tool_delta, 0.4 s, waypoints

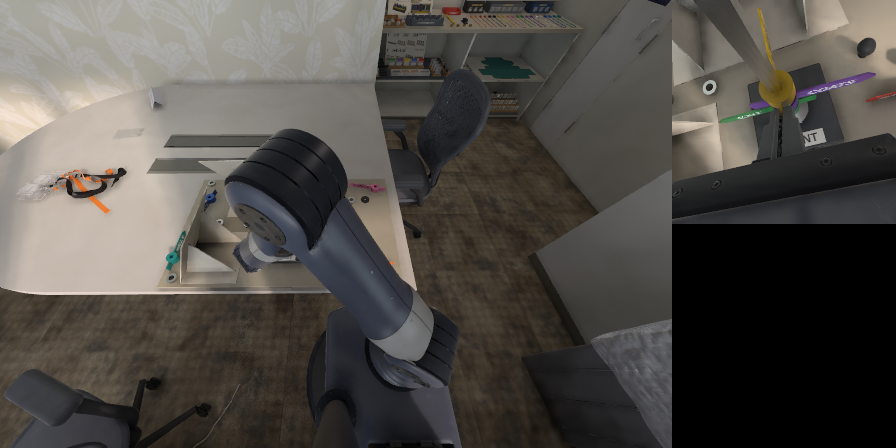R -192 638 375, -1 76 64, 100 0 1, 2. Base. Head 0 56. Camera 778, 0 83 56, 100 0 0

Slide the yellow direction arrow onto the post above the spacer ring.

R498500502500500500498 B500500500
